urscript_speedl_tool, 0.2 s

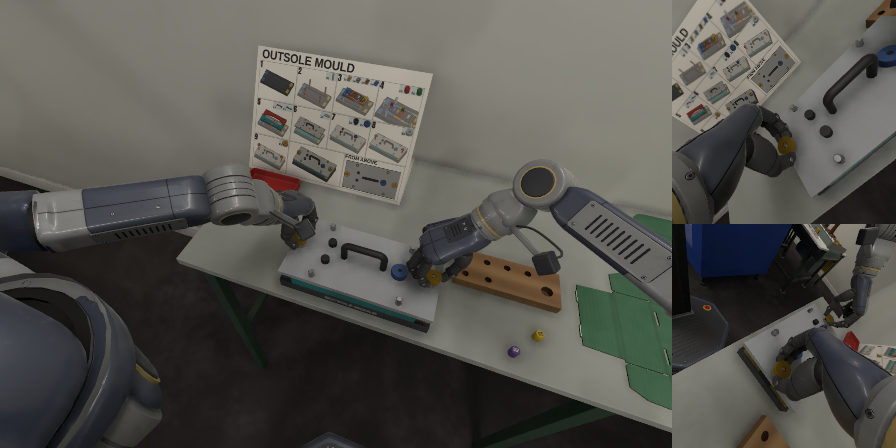R 180 529 313, 0 100 0, -100 0 -6, 20, tips 15 29 124, 24 64 125, 6 66 125, -9 40 58, -21 40 53. L -73 529 405, -1 100 -1, -52 -1 -85, 21, tips 16 -29 124, 23 -64 125, 6 -64 124, -10 -40 58, -21 -40 53. Base. Camera 606, 0 77 64, 100 0 0

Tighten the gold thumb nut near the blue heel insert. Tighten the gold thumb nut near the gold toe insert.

speedl(in_tool([-0.003, 0.000, 0.005, 0.02, 0.01, 1.27]), a=5) # right
rq_move(241) # right
set_thumb([0.000, 0.000, 0.000]) # right
set_index([0.000, 0.000, 0.000]) # right
set_middle([0.000, 0.000, 0.000]) # right
set_ring([-0.005, 0.001, -0.001]) # right
set_little([0.000, 0.000, 0.000]) # right
speedl(in_tool([-0.002, 0.007, 0.000, 0.00, -0.01, 1.27]), a=5) # left
rq_move(240) # left
set_thumb([0.000, 0.000, 0.000]) # left
set_index([0.000, 0.000, 0.000]) # left
set_middle([0.000, 0.000, 0.000]) # left
set_ring([0.000, 0.000, 0.000]) # left
set_little([0.000, 0.000, 0.000]) # left
set_base([0.000, 0.000, 0.00])
